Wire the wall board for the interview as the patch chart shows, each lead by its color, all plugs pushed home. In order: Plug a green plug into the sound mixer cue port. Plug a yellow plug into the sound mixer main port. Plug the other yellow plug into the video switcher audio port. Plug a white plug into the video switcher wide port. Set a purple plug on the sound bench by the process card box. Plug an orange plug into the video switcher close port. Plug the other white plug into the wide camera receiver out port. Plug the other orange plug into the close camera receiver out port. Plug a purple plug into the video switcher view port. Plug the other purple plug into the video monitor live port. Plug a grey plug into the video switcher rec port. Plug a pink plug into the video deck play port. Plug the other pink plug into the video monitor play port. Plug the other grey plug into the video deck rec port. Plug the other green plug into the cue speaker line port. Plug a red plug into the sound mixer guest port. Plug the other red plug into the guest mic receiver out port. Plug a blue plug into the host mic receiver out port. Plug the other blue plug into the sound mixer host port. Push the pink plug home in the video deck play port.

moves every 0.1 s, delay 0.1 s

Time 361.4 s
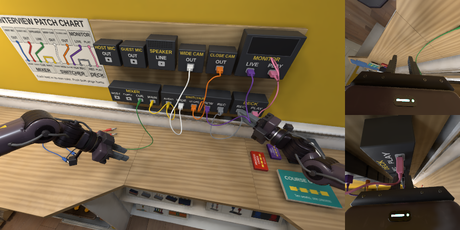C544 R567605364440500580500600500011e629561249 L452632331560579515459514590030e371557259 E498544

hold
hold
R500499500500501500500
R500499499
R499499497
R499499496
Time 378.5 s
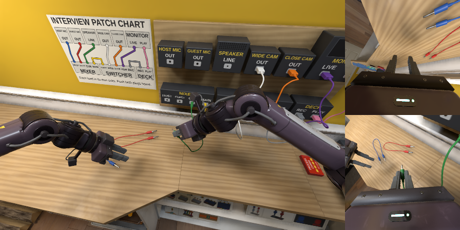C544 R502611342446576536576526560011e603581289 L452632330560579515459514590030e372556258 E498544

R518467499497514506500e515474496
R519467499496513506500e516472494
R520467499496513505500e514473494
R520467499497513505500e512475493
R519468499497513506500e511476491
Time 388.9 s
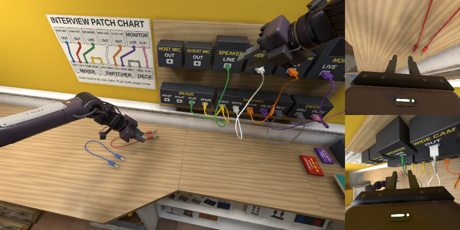C544 R550549356458570558583556492030e621537269 L464644361552584515468503595030e391559287 E498544

R497499478501494498500 L507521523502502502500
R496501478501494497500 L506522520
R496502480501495498500 L504518514501501501500
R497502485501496499500 L503512510
R498502491 L501506505501500501500
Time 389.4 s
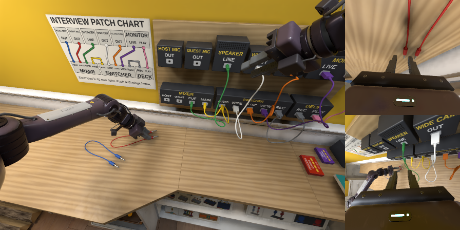C544 R548549345456571555585552501029e623539263 L468655372550585514471501596030e405565297 E498544

hold
R499499499500500500505
hold
hold
hold
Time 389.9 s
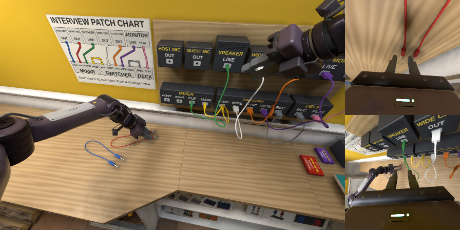C544 R548550344455571555585552503029e624540262 L468656373549586515471500596030e407565298 E498544

R499499498500500499505
R499499498500500499496
R499499499
hold
hold
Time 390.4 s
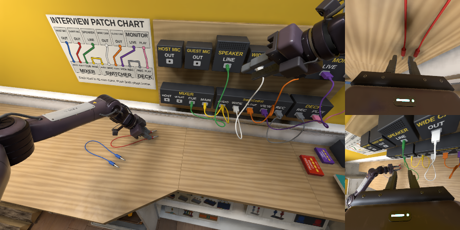C544 R548550344456571555586551502030e624540263 L468656373549586515471500596030e407565298 E498544

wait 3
R498499498
hold
hold
R499499499
hold
L500499499500500500503
L500501499
L500504499
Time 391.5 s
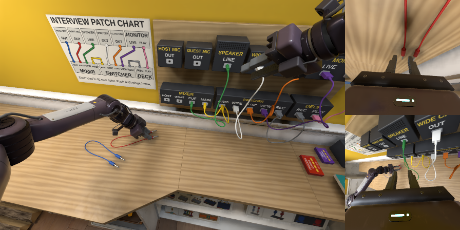C544 R548550344456571555586551502030e624540263 L468656374549586515471500596030e407565298 E498544

L500505499500500500497
L500505499
L499504500501499499492
L499504500
L499505499
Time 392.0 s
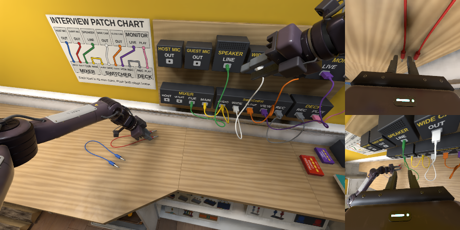C544 R548550344456571555586552502030e624540263 L468659374550585516470500596025e408567298 E498544

L500505499
L500504499
L500503499
L499503499
L499502499
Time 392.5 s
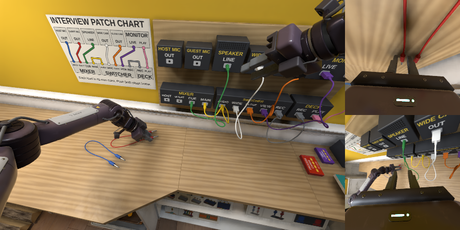C544 R548550344456571555586552502030e624540263 L468662374550585516470500596025e409569298 E498544

hold
hold
L500499498500500500474
hold
L499499499
hold
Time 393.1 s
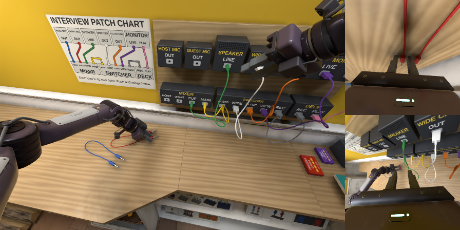C544 R548550344456571555586552502030e624540263 L468662374550585516470500596025e409569298 E498544

hold
hold
hold
hold
L499491497
L499481495499499500500
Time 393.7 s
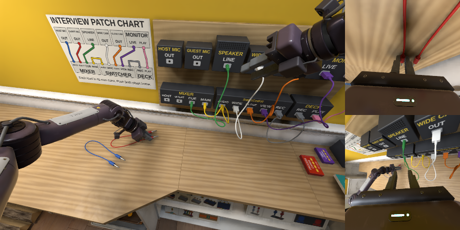C544 R548550344456571555586552502030e624540263 L468662374550585516470500596012e409569298 E498544

L501470493497497497500
L504466491495496494500
L506472492493495492500
L508482492492493491500
L509488493491493490500
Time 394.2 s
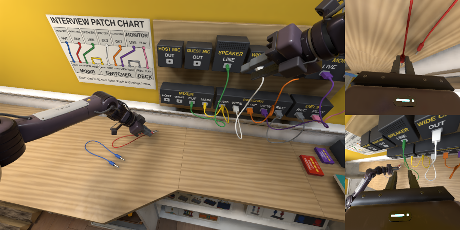C544 R548550344456571555586552503030e624540263 L470648371555582513465509593012e403564296 E498544

L509488493491493489500
L508487493491492489500
L508487493491492490500
L508487493491493490500
L508487493491493490500
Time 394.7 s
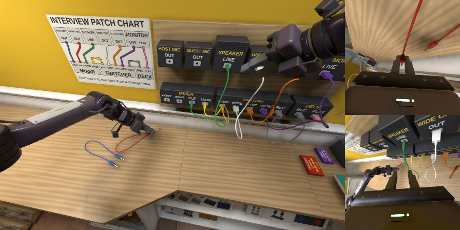C544 R548550344456571555586551502030e624540263 L475642368568572509455532584012e400567293 E498544

L508488493491492490500
L509487493492492489500
L508487493492492489500
L508487493491493490500
L508487494491493490500
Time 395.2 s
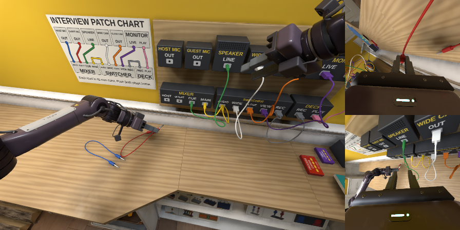C544 R548550344456571555586552502030e624540263 L480635365580559509453554570012e396572289 E498544

L508486495491492490500
L508487494491492490500
L507487494492492490500
L507486494492493489500
L507486494491493489500
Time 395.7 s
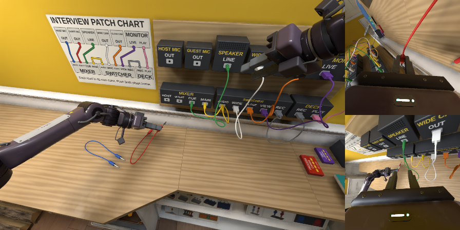C544 R548550344456571555586552502030e624540263 L484628362588545513455573552012e392578283 E498544

L509486495491492490500
L511485497491492490500
L512483498491492489500
L513483500492492490500
L513482502492493490500
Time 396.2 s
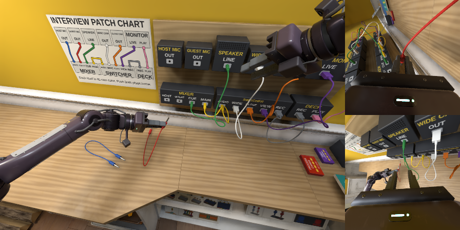C544 R548550344456571555586551502030e624540263 L490620361594529520466589531012e391585278 E498544

L514482503491493490500
L515482503491492490500
L514483503492492490500
L515482505492492489500
L515483508492492490500
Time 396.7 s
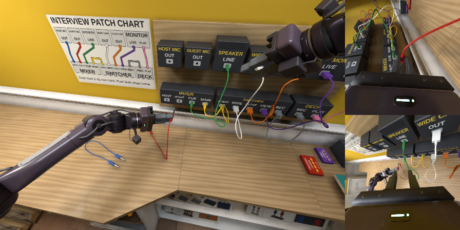C544 R548550344456571555586552502030e624540263 L498611363594515530480597512012e393592275 E498544

L512487512494495493500
L508493513496497496500
L503496509
hold
hold
